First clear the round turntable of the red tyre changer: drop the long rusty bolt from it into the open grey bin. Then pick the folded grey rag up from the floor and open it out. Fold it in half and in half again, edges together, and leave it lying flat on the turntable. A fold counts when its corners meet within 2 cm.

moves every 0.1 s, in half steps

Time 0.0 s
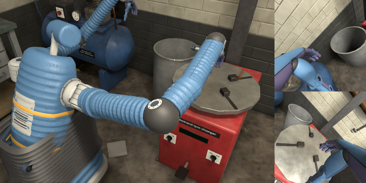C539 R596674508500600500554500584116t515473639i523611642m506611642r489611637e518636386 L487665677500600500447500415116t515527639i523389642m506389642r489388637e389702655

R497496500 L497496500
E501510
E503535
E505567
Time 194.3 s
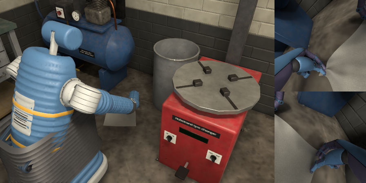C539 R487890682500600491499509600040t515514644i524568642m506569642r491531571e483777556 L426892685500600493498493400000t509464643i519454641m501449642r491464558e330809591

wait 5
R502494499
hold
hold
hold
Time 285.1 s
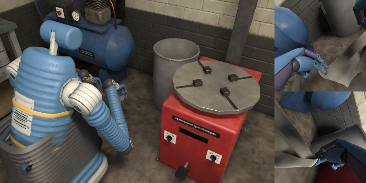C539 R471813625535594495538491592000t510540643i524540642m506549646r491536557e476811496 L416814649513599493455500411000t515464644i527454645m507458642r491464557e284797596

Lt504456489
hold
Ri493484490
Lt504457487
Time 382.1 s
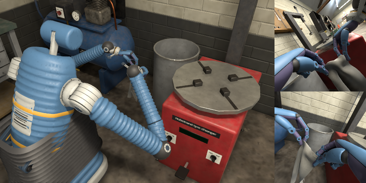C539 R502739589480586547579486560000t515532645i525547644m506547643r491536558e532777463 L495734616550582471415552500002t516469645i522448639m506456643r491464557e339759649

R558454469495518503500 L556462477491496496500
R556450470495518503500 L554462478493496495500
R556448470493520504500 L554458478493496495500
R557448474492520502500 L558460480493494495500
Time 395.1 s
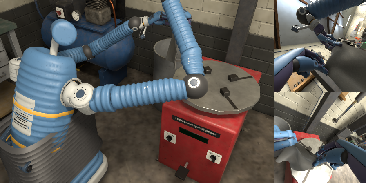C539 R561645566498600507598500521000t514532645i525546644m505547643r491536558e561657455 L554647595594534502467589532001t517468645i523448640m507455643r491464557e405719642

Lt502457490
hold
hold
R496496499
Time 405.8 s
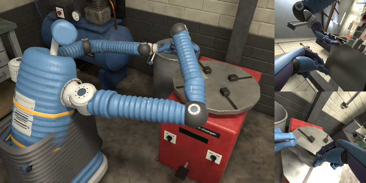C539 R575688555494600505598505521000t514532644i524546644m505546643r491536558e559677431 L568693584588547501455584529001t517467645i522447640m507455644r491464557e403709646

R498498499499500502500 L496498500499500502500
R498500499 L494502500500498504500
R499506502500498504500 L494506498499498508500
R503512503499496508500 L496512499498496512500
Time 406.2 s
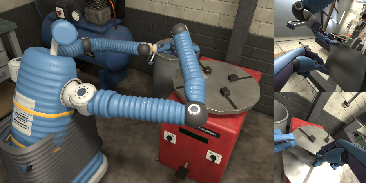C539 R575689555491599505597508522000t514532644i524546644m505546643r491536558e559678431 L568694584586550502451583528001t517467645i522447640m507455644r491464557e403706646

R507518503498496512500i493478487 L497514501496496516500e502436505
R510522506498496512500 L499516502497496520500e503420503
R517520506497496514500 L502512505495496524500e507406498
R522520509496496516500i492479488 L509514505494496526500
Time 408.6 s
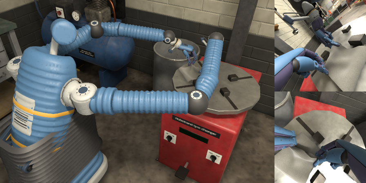C539 R602713565445583490579556524000t513533644i525545644m506547643r491536558e564679452 L589715592529595490405530511001t517467645i522447640m506455644r491464557e429665621

R510514502499500502500 L507512503498500506500e522546487
R506508502499500502500 L506506507e517536489
R503500499499500502500 L501500503501500503500e512528492
hold
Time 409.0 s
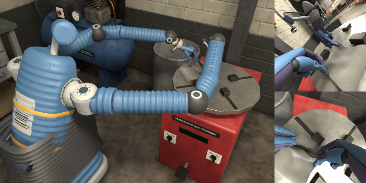C539 R604715565443582490578557524000t513533644i525545644m506547643r491536558e564679453 L590716593526596489404527511001t517467645i522447640m506455644r491464557e432671619

L496500499
hold
hold
hold
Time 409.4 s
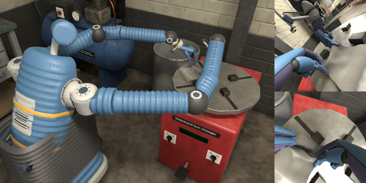C539 R604716565443582490578557524000t513533644i525545644m506547643r491536558e564680453 L590717592526596489404527511001t517467645i522447640m506455644r491464557e432671619

R500494500 L497496501501500498500
L497496501502500494500e500522504
R502496501 L497494501502498488500e495526513
R504498501 L498492499504498484500e492520514
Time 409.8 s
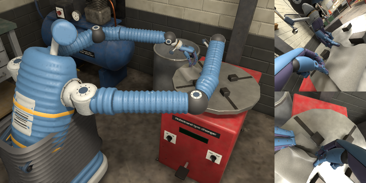C539 R604716566443582490578557524000t513533644i525545644m506547643r491536558e564680454 L590717593531595491406532510001t517467645i522447640m506455644r491464557e431674621

R506498500 L498488499505500481500
R504498500 L498490499506500479500e488518519
R504500500 L496494499506500479500e488530521
R506500500 L496492499506500479500e488528519
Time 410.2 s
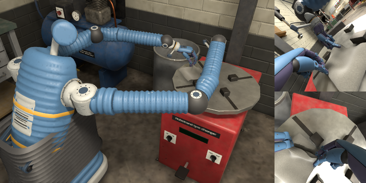C539 R606717566443582490578558523000t513533644i526545644m506547643r491536558e565680454 L591716593544590495411544512001t517467645i522447640m506455644r491464557e428676625

R506494500 L496486499506500479500e487522517
R504498501 L495492496505502481500e491530514
R504504501 L494502498504502484500e493544512
R504502501 L496500499502500488500e496546509
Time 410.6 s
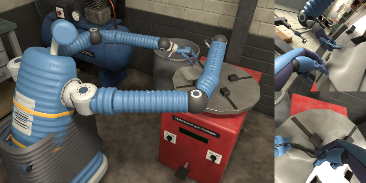C539 R607718566443582490578557524000t513533644i526545644m506547643r491536558e565680455 L591714592555584498417554515001t517467645i522447640m506455644r491464557e425681629

R502500501 L496500499502500490500e499540504
R501502498 L496504499503500493500
R500496500 L496498499502500494500
R501502498 L494504498501500496500
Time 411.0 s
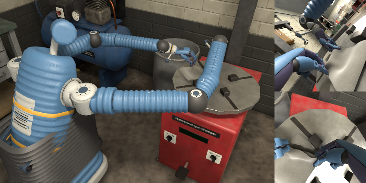C539 R608718566443582490578557524000t513533644i526545644m506547643r491536558e565680455 L591715592559581500420558516001t517467645i522447640m506455644r491464557e424687630

R502504501 L497504503500500496500
R500500500
R500496500 L496496500501500498500
hold
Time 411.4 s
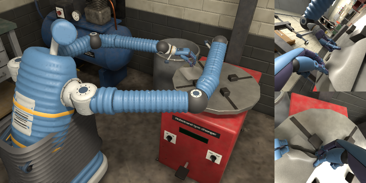C539 R608719567443582490578557524000t513533644i526545644m506547643r491536558e565680456 L591716592560580500421559516001t517467645i522447640m506455644r491464557e423690631

hold
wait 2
L497492501t501463492i498511495m498519488r500501501
L497488501t499485498i500501498m499503494r500502505
L497488501t498509500i501489501m500484498r500504509
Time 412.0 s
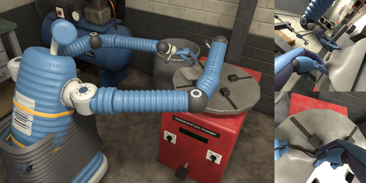C539 R608719567443582490578557524000t513533644i526545644m506547643r491536558e565680456 L592716592560580500421559516002t517467645i522446640m506454643r491465559e423690631

L497488501t497518500i502486502m500478499r500502507
L498490499t497524499i501487502m500478500r500501507
L498490499t499514499i501493501m500489500r500501505
L497490501t500504499i500499500m500498500
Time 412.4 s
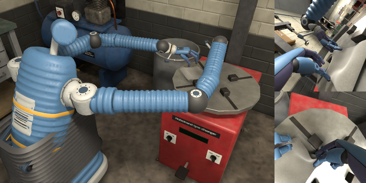C539 R608719566443582490578557524000t513533644i525545644m506547643r491536558e565680456 L592714593560580500421559516041t515486644i524431642m506430642r491468568e423689631

L497488503t500499500r500501502
L498480506499500504500
L496470509497500507500
L496462511496500509500
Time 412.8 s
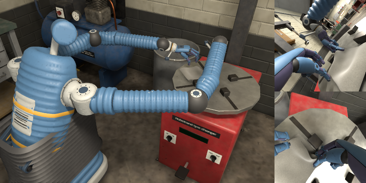C539 R608719567443582490578557524000t513533644i525545644m506547643r491536558e565680456 L591711594558581499420557515038t515485644i524432642m506432642r491469570e423684631

L494464510496500509500
L491466512497500514500e506452490
L486462514496500516500e504456491
L482458514495500518500
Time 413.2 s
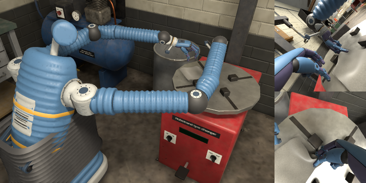C539 R608720566443582489578558524000t513533644i525545644m506547643r491536558e565681456 L590706597550586497415550513038t515485644i524432642m506432642r491469570e423674630

L482456514495500518500
L482462514495500519500
L482466514495500519500
L480460514495500519500
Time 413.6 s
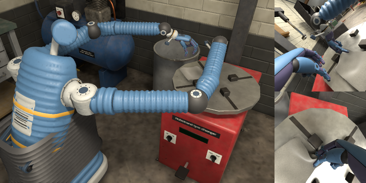C539 R608720566443582490578557524000t513533644i525545644m506547643r491536558e565681456 L586698600538592493409539512038t515485644i524432642m506432642r491469570e423669629

R496492499 L478458513495500518500
L479460516495500518500
R498496499 L481464516495500518500e513484482
L488476510496500511500e512488485
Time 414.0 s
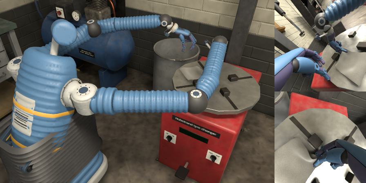C539 R608719566443582490578557524000t513533644i525545644m506547643r491536558e565681456 L581691603526596490404527511038t515485644i524432642m506432642r491469570e424665627

hold
hold
hold
hold
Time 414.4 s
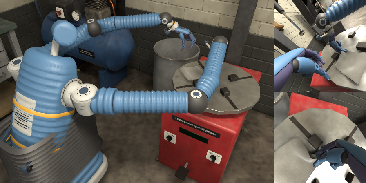C539 R608719566443582490578557524000t513533644i525545644m506547643r491536558e565681456 L581690603524596489404526510038t515485644i524432642m506432642r491469570e425664626

hold
hold
L498498499
L498496499
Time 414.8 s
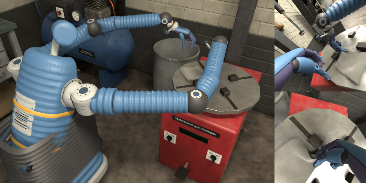C539 R608719566443582490578557524000t513533644i525545644m506547643r491536558e565681456 L581691603524596489404526510038t515485644i524432642m506432642r491469570e425664626

hold
hold
hold
R497494501t505540492i493482490m498481488r500499501
R499492502t503518499i497497495m499496494r500497505
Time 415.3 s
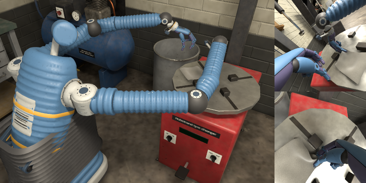C539 R608719567443582490578557524000t511533644i521546644m507547644r491535558e565681456 L581691603524596489404526510038t515485644i524432642m506432642r491469570e425665626

R500490500t503492501i500515498m500514498r500499508
R498490499t504482501i503515498m500518499r500497510
Rt503478500i501519499m500518499r500498508
R498492499t500486499i500511500m500510500
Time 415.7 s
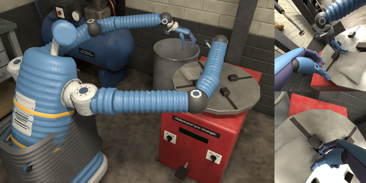C539 R608718567443582490578557524035t515516644i524566642m507566641r491532569e565681456 L581691603524596489404526510038t515485644i524432642m506432642r491469570e425665626

R499490497t500496499i500505500m500503500
R501490498t499500500e500496504
R503488499i500499501e500492506
R506486500m500499500
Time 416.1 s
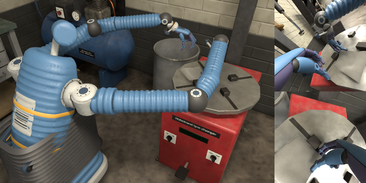C539 R609717567443582490578557524037t514516644i523568642m507568642r491532570e565680456 L581691603524596489404525510038t515485644i524432642m506432642r491469570e425665626

R508484501i500499500
R510492502
R511494504
R509484504
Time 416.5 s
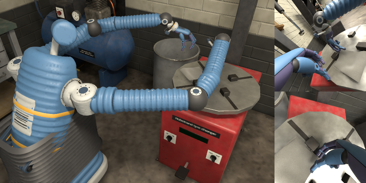C539 R612716567443582490578558524037t514515644i523567642m507567642r491532570e565679458 L581691603524596489404525510038t515485644i524432642m506432642r491469570e425664626

R510474502
R513468501
R513466499
R511464494
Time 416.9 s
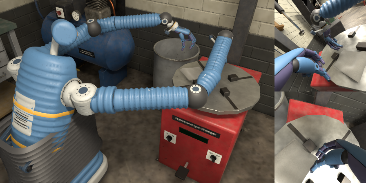C539 R615710567443582490578557524037t514515644i523567642m507567642r491532570e565678461 L581691603524596489404526510038t515485644i524432642m506432642r491469570e425664626

R511462483501500498500
R512460475502502494500
R514460469503502493500
R514460469500502494500 L498496499
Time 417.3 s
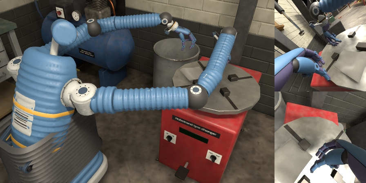C539 R618703562446584492581554524037t514515644i523567642m507567642r491532570e565676458 L581691603524596489404526510038t515485644i524432642m506432642r491469570e425664626

R511458470500502494500
R510456469500502494500e498486484
R510456468502502494500
R509460471502502494500
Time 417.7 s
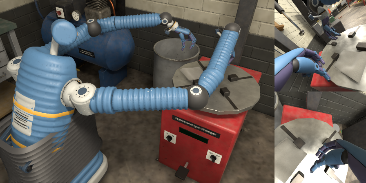C539 R621695556449586493583551523037t514515644i523567642m507567642r491532570e564673454 L581691603524596489404526510038t515485644i524432642m506432642r491469570e425664626

R506476483
hold
R498494499
hold
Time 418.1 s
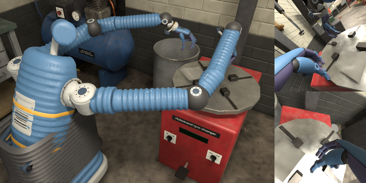C539 R622693554450586494584550523037t514515644i523567642m507567642r491532570e564673453 L581691603524596489404526510038t515485644i524432642m506432642r491469570e425664626

hold
hold
R495484492501498498500t500498500i500502500m500502500 L481488504t500502500i500498500m500498500
R493470480501498496500t501495499i500506500m500506500 L467478509t500506500i500495500m500495500
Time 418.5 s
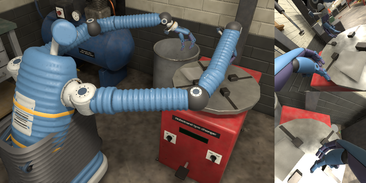C539 R622692553451587493584549523039t514514644i523568642m507568642r491532570e564673453 L579690604524596489404525510040t515486644i524431642m506431642r491469570e424664627

R490456470502496494500t501491499i500509500m500509500 L449464517t500509499i500492500m500492500
R488450465503494493500t500489499i500511500m500510500 L437460519t500511499i500490500m500490500
R487450461501494492500t500487498i500511500m500511500 L432458521t500511498i500489500m500489500
R487450461501494492500t500488498i500511500m500511500 L432458517t500511498i500489500m500489500e452476537
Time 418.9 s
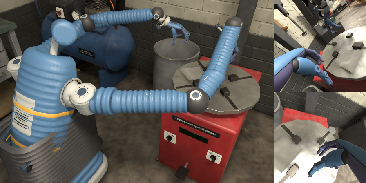C539 R620683546456589493585544527064t515502643i523581642m507581642r491532570e563672447 L567682607525596489404526510065t515498643i524419642m506418642r491469570e413660636

R490450460503494493500t500489498i500511500m500511500 L432456515t500511498i500489500m500489500
R491450462503494493500t500488499i500511500m500511500 L432456517t500511500i500489500m500489500
R491448462503494493500t500490501i500511500m500511500e492492476 L433460519t500511500i500489500m500489500
R491448462503494493500t500489500i500511500m500511500 L435460520t501508501i500489500m500489500
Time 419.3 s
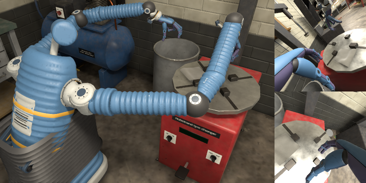C539 R619673538461592493586539532091t515490643i524595642m507595642r491532570e561671441 L553675611525596489404526510092t515511643i524405642m506404642r491469570e401655643

R489450466503494493500t500488498i500510500m500511500 L440460516t500511498i500490500m500490500e455484523
R491460473501496492500t500491498i500507500 L446466512e461482517
R493470478500496494500 L456474509t500506498
R498484484 L469490509
